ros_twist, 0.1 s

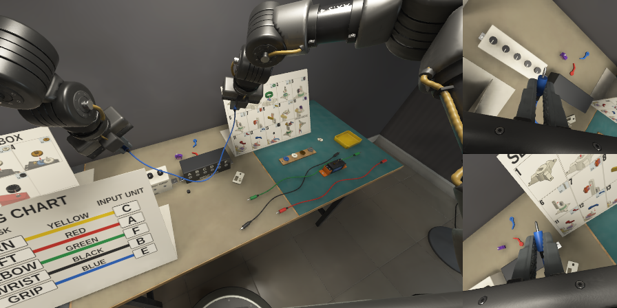R 665 -59 277, 52 15 -84, -2 -98 -18, 11. L 501 256 273, 43 3 -90, 63 -73 28, 10. Base. Camera 130 -6 629, 67 -5 -74, -7 -100 0

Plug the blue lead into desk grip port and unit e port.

right_twist: {linear: {x: -0.087, y: 0.189, z: -0.081}, angular: {x: -0.36, y: 0.31, z: 0.56}}
right_gripper: {position: 0.000}
left_twist: {linear: {x: 0.020, y: 0.023, z: -0.068}, angular: {x: 0.32, y: 0.42, z: -0.46}}
left_gripper: {position: 0.000}
cmd_vel: {linear: {x: 0.000, y: 0.000}, angular: {z: 0.00}}
